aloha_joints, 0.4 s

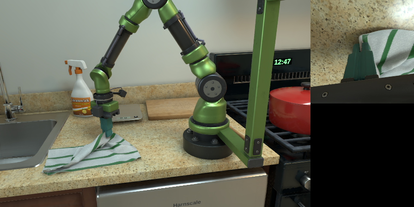R joints 12 26 -10 118 -4 42 -88, 342 -125 31, 0 0 -100, -78 63 0, 3. Camera 271 681 394, -13 -94 -31, -99 15 -4
[0.205, 0.454, -0.169, 2.063, -0.069, 0.740, -1.535, 0.03]

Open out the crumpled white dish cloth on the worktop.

[0.196, 0.439, -0.176, 2.071, -0.072, 0.749, -1.518, 0.00]
